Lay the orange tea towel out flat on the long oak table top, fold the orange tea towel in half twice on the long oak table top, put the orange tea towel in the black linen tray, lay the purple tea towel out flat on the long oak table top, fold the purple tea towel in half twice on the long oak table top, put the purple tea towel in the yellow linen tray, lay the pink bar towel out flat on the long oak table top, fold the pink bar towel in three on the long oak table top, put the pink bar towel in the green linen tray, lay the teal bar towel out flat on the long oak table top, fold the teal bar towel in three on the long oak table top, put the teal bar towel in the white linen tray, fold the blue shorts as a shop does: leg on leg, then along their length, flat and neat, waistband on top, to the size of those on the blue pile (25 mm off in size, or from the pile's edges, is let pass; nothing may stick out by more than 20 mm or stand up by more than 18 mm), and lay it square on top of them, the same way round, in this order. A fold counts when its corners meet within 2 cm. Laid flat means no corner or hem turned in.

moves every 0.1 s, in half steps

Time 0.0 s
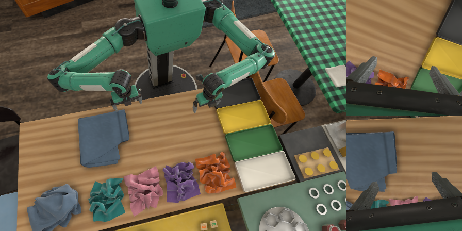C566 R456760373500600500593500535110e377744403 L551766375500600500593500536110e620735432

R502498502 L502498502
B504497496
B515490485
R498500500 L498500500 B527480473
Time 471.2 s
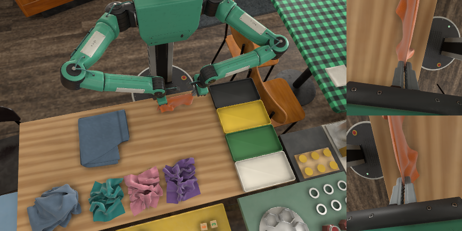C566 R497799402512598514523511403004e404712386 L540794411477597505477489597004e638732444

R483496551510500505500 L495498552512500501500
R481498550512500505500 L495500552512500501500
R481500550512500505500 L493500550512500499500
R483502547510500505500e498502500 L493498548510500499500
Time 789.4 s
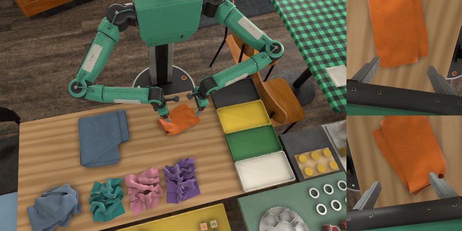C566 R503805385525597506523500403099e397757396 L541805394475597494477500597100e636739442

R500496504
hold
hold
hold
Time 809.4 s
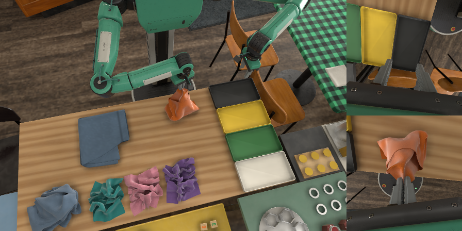C566 R521771406500600501413500451003e432729385 L601750418501600500477500597050e661693489

R498468502e500464502 L496468502e498462496
R498480502e500476502 L498480502e498474496
hold
hold
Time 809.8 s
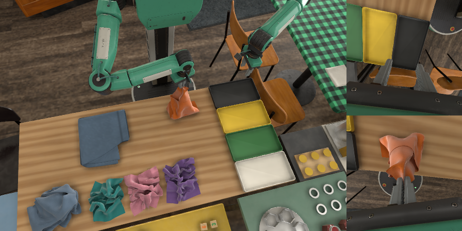C566 R521768406500600501413500451003e431724385 L601747418501600500477500597050e661688488

hold
hold
L496496504
hold
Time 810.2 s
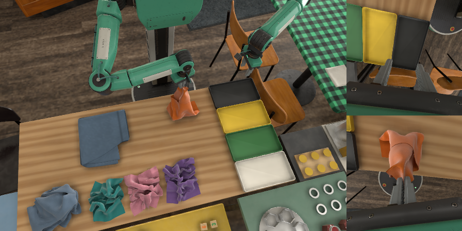C566 R521767406500600501413500451003e431724385 L601747418501600500477500597050e661688489

hold
hold
hold
hold
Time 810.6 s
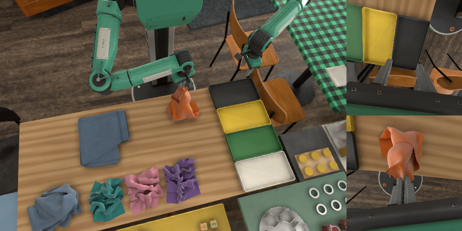C566 R521767406500600501413500451003e431724385 L601747418501600500477500597050e661688489

hold
hold
hold
hold
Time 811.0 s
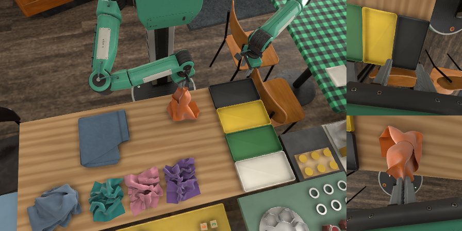C566 R521767406500600501413500451003e431724385 L601747418501600500477500597050e661688489

hold
hold
hold
hold
